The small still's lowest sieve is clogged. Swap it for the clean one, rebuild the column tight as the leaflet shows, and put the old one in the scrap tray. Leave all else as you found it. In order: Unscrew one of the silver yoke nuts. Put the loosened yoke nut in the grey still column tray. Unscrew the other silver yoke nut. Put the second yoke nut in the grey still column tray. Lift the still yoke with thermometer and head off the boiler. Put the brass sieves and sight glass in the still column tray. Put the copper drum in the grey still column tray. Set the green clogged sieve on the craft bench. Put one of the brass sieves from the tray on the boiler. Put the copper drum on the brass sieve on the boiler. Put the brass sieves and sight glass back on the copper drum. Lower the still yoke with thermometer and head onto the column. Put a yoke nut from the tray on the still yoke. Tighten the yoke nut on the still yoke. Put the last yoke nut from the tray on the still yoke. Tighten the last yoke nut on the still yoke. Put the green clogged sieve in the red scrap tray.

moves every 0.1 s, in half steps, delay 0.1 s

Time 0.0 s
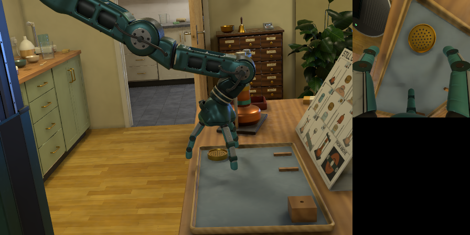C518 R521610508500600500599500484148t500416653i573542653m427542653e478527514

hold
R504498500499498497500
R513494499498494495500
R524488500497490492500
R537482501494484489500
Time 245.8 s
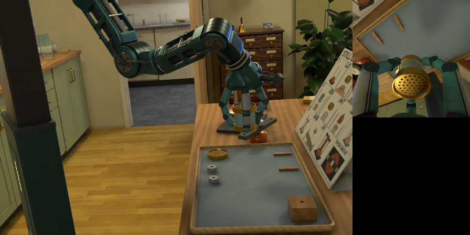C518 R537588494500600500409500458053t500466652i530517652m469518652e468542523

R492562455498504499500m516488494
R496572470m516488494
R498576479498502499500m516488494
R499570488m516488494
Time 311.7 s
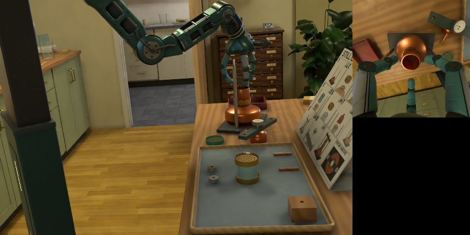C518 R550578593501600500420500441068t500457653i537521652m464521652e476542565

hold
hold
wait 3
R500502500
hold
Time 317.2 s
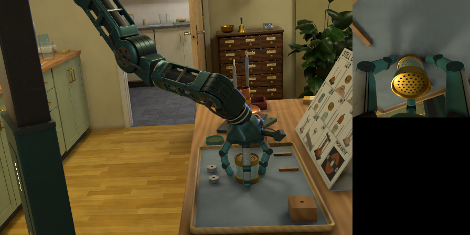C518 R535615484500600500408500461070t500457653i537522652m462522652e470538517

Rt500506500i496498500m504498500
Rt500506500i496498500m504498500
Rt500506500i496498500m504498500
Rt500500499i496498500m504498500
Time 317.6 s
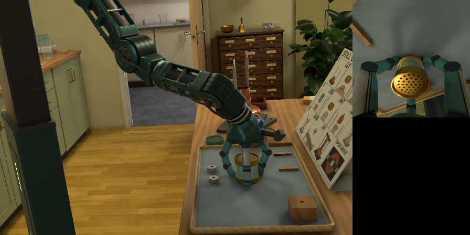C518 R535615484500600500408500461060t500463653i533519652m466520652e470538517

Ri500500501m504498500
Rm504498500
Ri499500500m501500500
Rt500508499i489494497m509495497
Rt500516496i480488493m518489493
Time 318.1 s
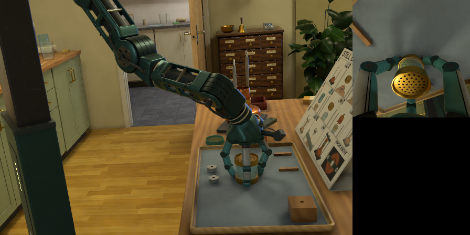C518 R535615484500600500408500461056t500463652i532519653m470518652e470538517

Rt500521493i474485488m525486488
Rm524486489
Ri475486489
Rt500518494
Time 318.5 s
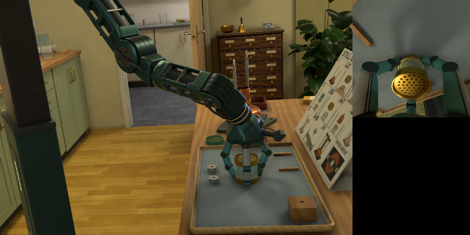C518 R535615484500600500408500461053t500465652i531518652m471517652e470538517

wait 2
R500496500
R502492501
R503486499
R502482501
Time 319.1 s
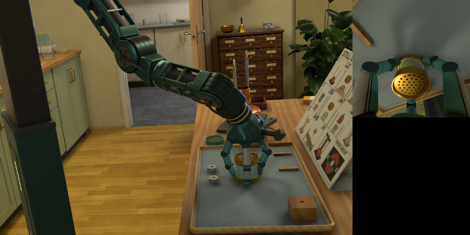C518 R535614484500600500408500461053t500465652i531518652m471517652e470538517

R499476502
R500466504
R502452505500498500500
R503438508
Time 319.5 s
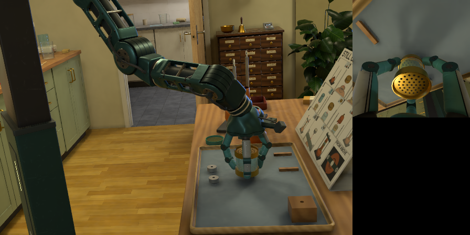C518 R536607485500600500408500461053t500465652i531518652m471517652e469540519

R502428514500498500500
R502426525500498500500
R505432542500496500500i475487489
R509438557500496500500i475487489
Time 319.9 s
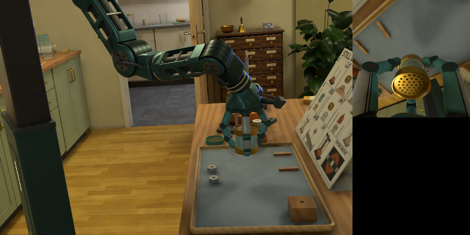C518 R537593490501600500409501459053t500465652i531518652m471517652e468542522

R511446568499496502500i475487489m524487490
R513448574502494501500i474487489m524487490
R513450574502494501500i474487489m524487489
R511452573i474487489m524487489
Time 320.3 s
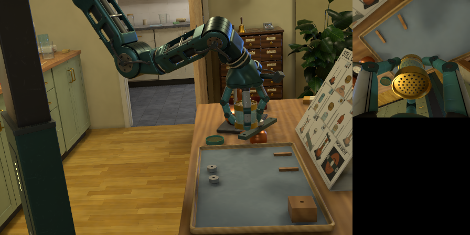C518 R539581506500600500411500455053t500465652i531518652m471517652e468543528

R511452573500496500500i474487489m524487489
R511452573500494500500i474487489m524487490
R512450576i474487489m524487490
R511450577502496501500i474488489m524487490
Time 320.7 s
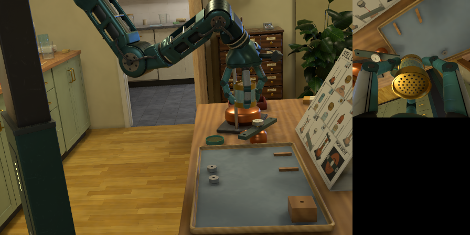C518 R542571522501600500412500453053t500465652i531518652m471517652e471544534

R514448576502496501500i474488489m525487489
R516448573500494500500i474488489m525488489
R514450572500494500500i474488489m524488489
R512450571i474488489m524488490
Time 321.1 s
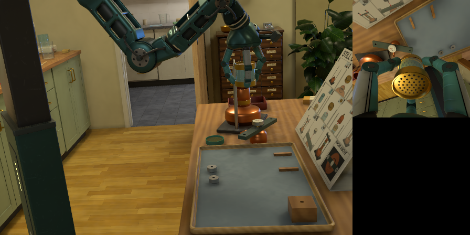C518 R545561537500600500414500449053t500465652i531518652m471517652e476542540

R511450573500496500500i474488489m525488490
R511452573500494500500i474488489m525488490
R510456575502494501500i474488489m525488490
R508462576502496501500i474488489m525488489
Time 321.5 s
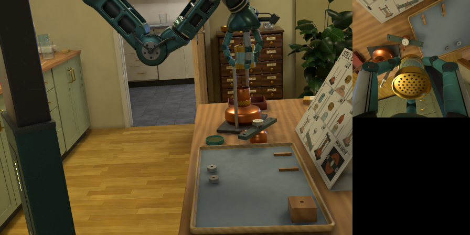C518 R547552553500600500415500447053t500465652i531518652m471517652e482538546

R506472579500496500500i474488489m525488489
R505480581500494500500i474488489m525488489
R505486586i474488489m525488490
R507492587500496500500i474488489m525488490
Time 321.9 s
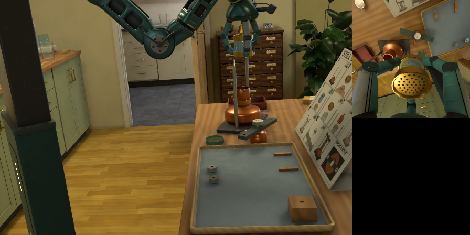C518 R548548570500600500417500444053t500465652i531518652m471517652e485535555

R506496588501494498500i474489489m525488489
R505500586i474489489m525488489
R504506579501496498500i474489489m525488489
R503518567500496500500i474489489m525488489
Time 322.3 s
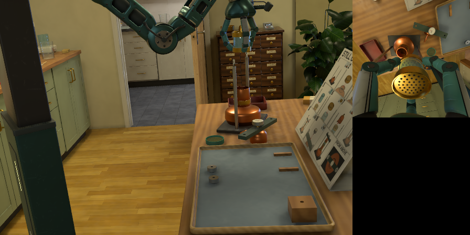C518 R550549586500600500419500442053t500465652i531518652m471517652e486534564

R499534550500496500500i474489489m525488489
R499552532i473489489m525489489
R498570514i473489489m525489489
R498582504i473489489m525489489
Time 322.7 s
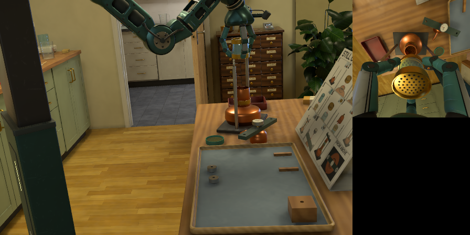C518 R550559593500600500420500440053t500465652i531518652m471517652e482536567

R499584502i473489489m525489489
R497576501i473489489m525489489
R497560501i473489489m525489489
R500544500i473489489m525489489
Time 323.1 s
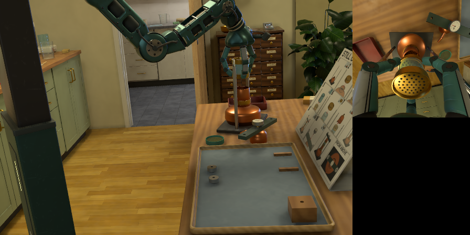C518 R549576594500600500420500440053t500465652i531518652m471517652e476541566

R503528499i473489489m525489489
R501518498i473490489m525489489
R500508500i473490489m525489489
Ri473490489m525489489
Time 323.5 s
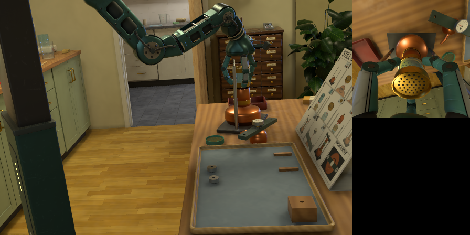C518 R550580594500600500420500440053t500465652i531518652m471517652e475542565

Ri473490489m525489489
Ri473490489m525489489
Ri473490489m525489490
Ri473490489m525489490
Ri473490489m525489489
Ri473490489m525489489
Ri473490489m525489489
Ri473490489m525489489
Ri473490489m525489489
Ri473490489m525489489
Ri473490489m525489489
Ri473490489m526489489
R498500499i473490489m526489489
R498502499i473490489m526489489
R498504499i473490489m526489489
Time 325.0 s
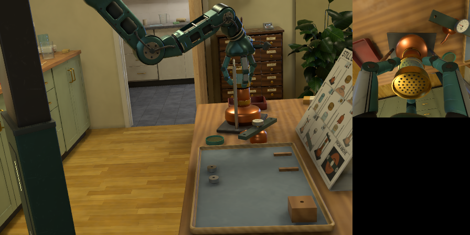C518 R550581594500600500420500440053t500465652i531518652m471517652e475542565

R500502500i473490489m526489489
R500502500i473490489m526489489
R500502500i472490489m526489489
R500504500i472491489m526490489
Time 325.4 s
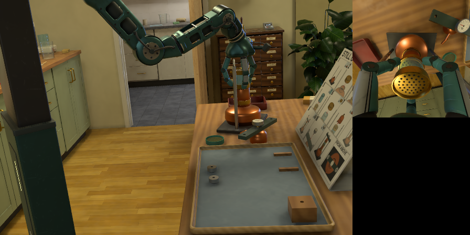C518 R550582594500600500420500440053t500465652i531518652m471517652e475542565

R500504500i472491489m526490489
R500502500i472491489m526490489
R500502500i472491489m526490489
Ri472491489m526490489
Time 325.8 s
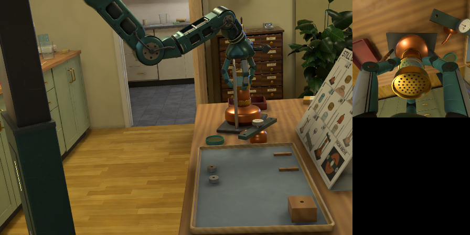C518 R550583594500600500420500440053t500465652i531518652m471517652e475542565

R499502497i472491489m526490489
R499502497i472491489m526490490
R500502500i472491489m526490489
R500502500i472491489m526490489
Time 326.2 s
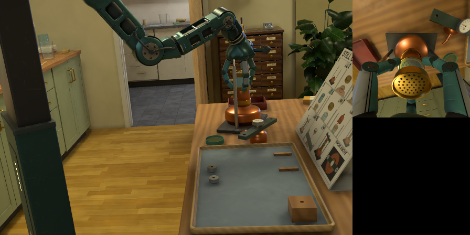C518 R550583593500600500420500440053t500465652i531518652m471517652e474542565

R500504500i472491489m526490489
Ri472491489m526490489
Ri472491489m526490489
R500504500i472491489m526490489
Ri472491489m526490489
Ri472491489m526490489
Ri472491489m526490489
R500506500t500513496i479492493m520492493
R498502499t500505499i492498498m507497498
R498500499t500499500i501500500m499500500
Rt500499500
Rt500498500i501501500m499501500
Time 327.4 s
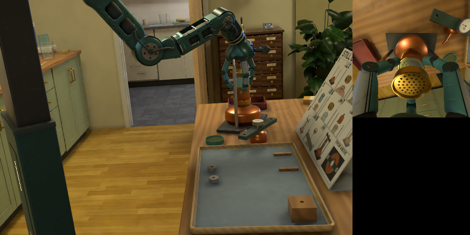C518 R550584593500600500420500440056t500464652i532519652m469518652e474542565

Rt500498500i501501500m498501500
R497498501t500494500i505503500m494503500
R499496502t500491500i507504500m491505500
R502490501
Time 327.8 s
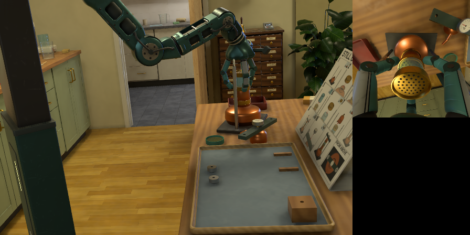C518 R549583593500600500420500440064t500459652i535520652m466520652e474543565

R503480499t500496500
R501470498
R500458500
R500448500
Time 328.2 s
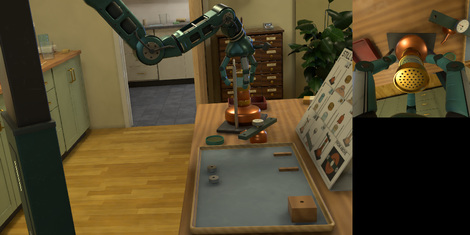C518 R550579593500600500420500440076t500454652i540523652m460523652e476542565

R500444500
R500446500
R500456500
R499466502
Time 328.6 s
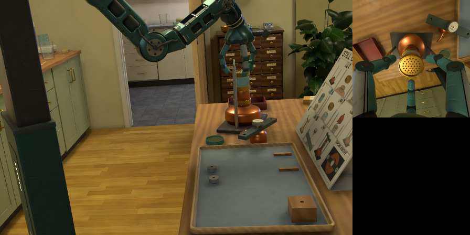C518 R550568593501600500420501440076t500454652i540523652m460523652e479539566

R501478503
R502488501
R500496500
hold
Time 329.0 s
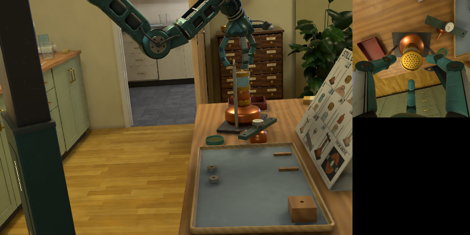C518 R550564594500600500420500440076t500454652i540523652m460523652e480538567

hold
R500486500t500502500i498499500m502499500
R500470500t500508500i493496500m507496500
R503450499t500512500i490494500m510494500
